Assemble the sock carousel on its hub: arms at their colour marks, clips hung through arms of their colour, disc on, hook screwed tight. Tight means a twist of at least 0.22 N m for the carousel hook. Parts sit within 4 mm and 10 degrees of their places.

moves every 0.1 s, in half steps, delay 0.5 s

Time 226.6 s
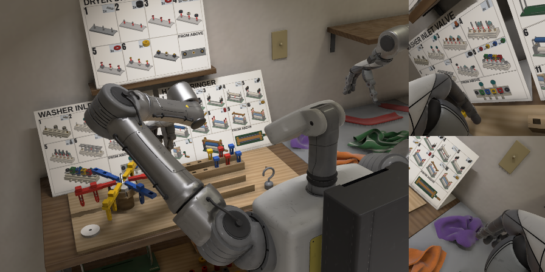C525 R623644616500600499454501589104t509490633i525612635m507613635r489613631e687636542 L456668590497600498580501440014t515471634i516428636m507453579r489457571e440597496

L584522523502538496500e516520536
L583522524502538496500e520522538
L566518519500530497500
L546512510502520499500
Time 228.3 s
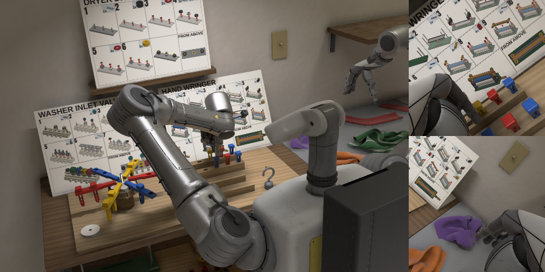C525 R623644616500600499454501589104t509490633i525612635m507613635r489613631e687636542 L497678602500600499529500404014t515471634i516428636m507453580r489457571e449603512

hold
hold
Li500503500
Lt500496501i500506500
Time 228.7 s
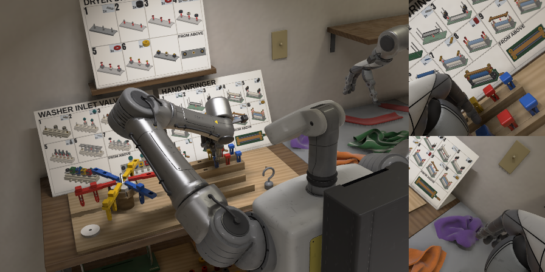C525 R623644616500600499454501589104t509490633i525612635m507613635r489613631e687636542 L497683603500600499530499405014t515471634i516428636m507453580r489457571e449606514

Li500506500
Lt501496500i501507500
Lt501494500i501507500
Lt500498499i500502499
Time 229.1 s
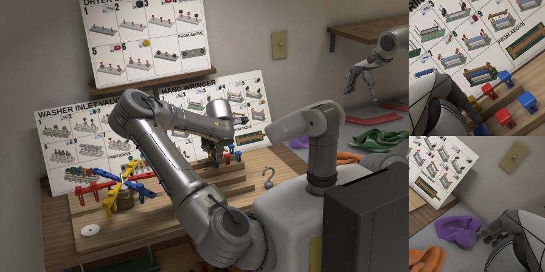C525 R623644616500600499454501589104t509490633i525612635m507613635r489613631e687636542 L497684603500600499530499405014t515471634i516428636m507453580r489457571e449607514

Lt501487496i502512495m500500499r500500499
Lt502476491i504523490m500500496r500500497
L500494497t504468487i506530486
L499474496t503469488m500500497r500500497
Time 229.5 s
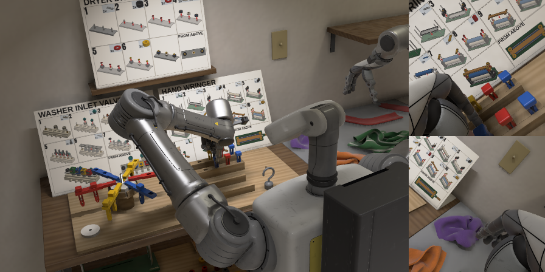C525 R623644616500600499454501589104t509490633i525612635m507613635r489613631e687636542 L497684603500600499530499405007t516467635i517435636m507453580r489457571e449607514

L498448494t503470488m500500497r500500497e506474485
L495420491500502500500t503470488m500500497r500500497e507460474
L489404483500506500500t503470487m500500497r500499497e500456462
L471414459500516500500t503470487m500500497r500499497e470466439
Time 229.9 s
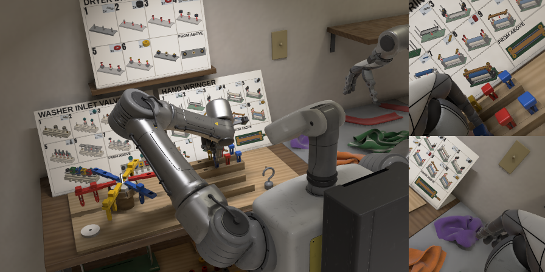C525 R623644616500600499454501589104t509490633i525612635m507613635r489613631e687636542 L497684603500600499530499405005t516465634i517437635m507453579r489457570e449607514

L449436436500528500500t503470488m500500497r500499497e441482419
L441456425500534500500t503471488m500500497r500499497
L439470423498536501500t503471488m500500497
L441480425498538501500t503470488m500499497r500499499
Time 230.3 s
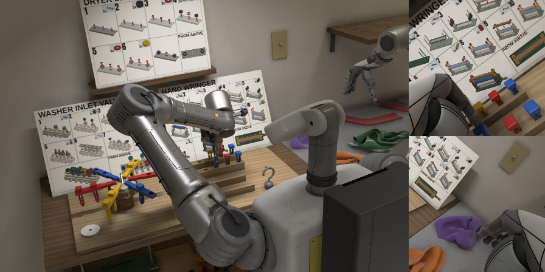C525 R623644616500600499454501589104t509490633i525612635m507613635r489613631e687636542 L497674602500600499530499404004t516465634i517437635m507453574r489456566e449601510

L441488422500538500500t503470488r500499499e440520407
L439492419500536500500t503470488
L439496416498536501500t503470488
L440498415498538501500t503470488
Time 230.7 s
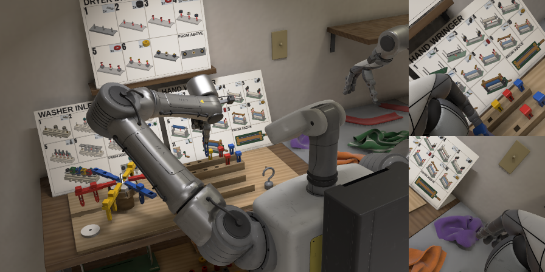C525 R623644616499600499454501589104t509490633i525612635m507613635r489613631e687636542 L488660591499600500512500401004t516465634i517437635m507452571r489455562e439596494

L440500415500538500500t503470488
L440502415500538500500t503470488e472534410
L440506417498538501500t503470488
L441506419498538501500t503470488
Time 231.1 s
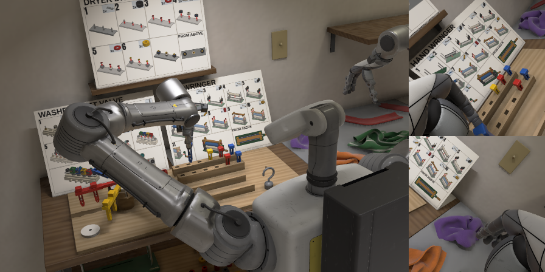C525 R623644616499600499454501589104t509490633i525612635m507613635r489613631e687636542 L475656575498600501485501401004t516465634i517437635m507451568r489454560e425600473

L441508425498536501500t503470488
L452506439498528501500t503470488
L465504456497520500500t503470488
L481504476t503470488
